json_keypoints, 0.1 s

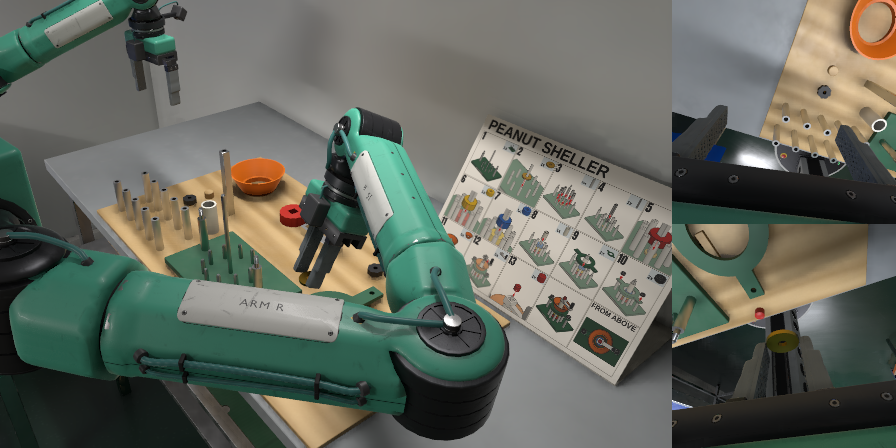R 442 -278 179, -41 15 -90, -35 -94 0, 31. L 622 333 238, 0 0 -100, 0 -100 0, 110. Camera -71 -777 723, 63 55 -54, 66 -75 1
{"right": {"points": [490.8, -295.8, 287.0, 450.6, -253.8, 178.9, 432.9, -301.7, 179.0]}, "left": {"points": [622.1, 332.5, 358.4, 621.9, 267.7, 238.3, 621.9, 397.7, 238.5]}}

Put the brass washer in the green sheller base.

{"right": {"points": [497.6, -261.9, 307.0, 456.8, -221.1, 199.2, 440.2, -265.9, 199.1]}, "left": {"points": [621.8, 332.5, 358.2, 621.7, 267.7, 238.2, 621.8, 397.7, 238.3]}}
